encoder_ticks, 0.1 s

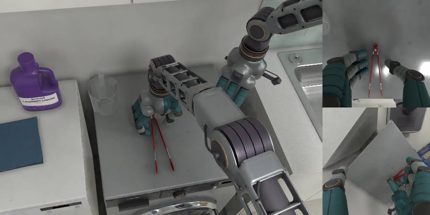R joints 14 20 -11 115 -23 39 -96, 541 -454 240, 0 0 -100, 0 100 0, 202, tips 0 -119 232, 37 116 235, 0 116 235, -37 116 235. L joints -36 89 -15 44 -1 59 80, 756 -298 39, -1 0 -100, -70 -71 0, 58, tips 0 45 232, 37 -42 234, 0 -42 234, -37 -42 234. Torso joints 228. Camera 447 317 1212, 24 -49 -84, -83 -55 9
2206,2280,1925,3352,1782,2495,951,202,0,-119,232,37,116,235,0,116,235,-37,116,235,1639,3056,1873,2554,2034,2714,2960,58,0,45,232,37,-42,234,0,-42,234,-37,-42,234,228

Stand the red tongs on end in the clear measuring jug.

2206,2280,1925,3352,1782,2495,951,202,0,-119,232,37,116,235,0,116,235,-37,116,235,1641,3059,1872,2557,2034,2704,2959,58,0,45,232,37,-42,235,0,-42,235,-37,-42,235,228
